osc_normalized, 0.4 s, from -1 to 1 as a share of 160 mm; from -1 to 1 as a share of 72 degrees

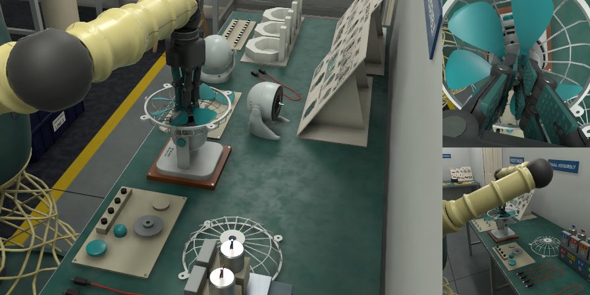R 604 72 202, 0 0 -100, 85 -53 0, 10. Base. Camera 858 -1042 844, -13 81 -57, 99 15 -1

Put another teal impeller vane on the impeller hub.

[-0.002, 0.001, 0.002, 0.000, 0.000, 0.000, 0.56, 0.000, 0.000, 0.000]
